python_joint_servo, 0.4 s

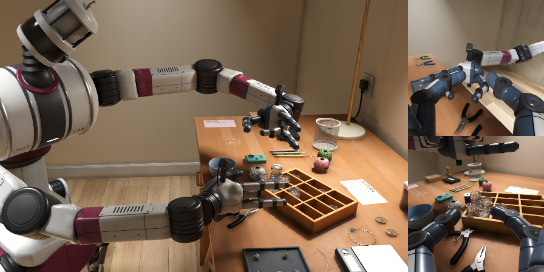R joints 105 -7 126 43 -51 -53 8, 776 241 107, -4 100 -4, 100 4 0, 39, tips 0 -29 145, 23 100 131, 0 27 147, -23 100 131. L joints 136 62 72 66 12 -80 -10, 742 316 203, 14 -99 4, -99 -14 0, 26, tips 0 22 145, 23 -102 129, 0 -21 146, -23 -102 129. Torso joints 5. Camera 1234 -459 576, -60 70 -39, 76 66 0
right.servo_j([1.836, -0.117, 2.199, 0.749, -0.892, -0.929, 0.147])
right.gripper.move(0.039)
right.move_thumb(0.000, -0.029, 0.145)
right.move_index(0.023, 0.100, 0.131)
right.move_middle(0.000, 0.027, 0.147)
right.move_ring(-0.023, 0.100, 0.131)
left.servo_j([2.381, 1.082, 1.252, 1.146, 0.207, -1.400, -0.174])
left.gripper.move(0.026)
left.move_thumb(0.000, 0.022, 0.145)
left.move_index(0.023, -0.102, 0.129)
left.move_middle(0.000, -0.021, 0.146)
left.move_ring(-0.023, -0.102, 0.129)
torso.move(0.005)

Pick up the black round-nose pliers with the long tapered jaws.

right.servo_j([1.840, -0.114, 2.193, 0.754, -0.894, -0.926, 0.158])
right.gripper.move(0.043)
right.move_thumb(0.000, -0.034, 0.145)
right.move_index(0.023, 0.104, 0.128)
right.move_middle(0.000, 0.032, 0.147)
right.move_ring(-0.023, 0.103, 0.129)
left.servo_j([2.388, 1.084, 1.248, 1.150, 0.201, -1.394, -0.165])
left.gripper.move(0.028)
left.move_thumb(0.000, 0.024, 0.145)
left.move_index(0.023, -0.103, 0.129)
left.move_middle(0.000, -0.023, 0.147)
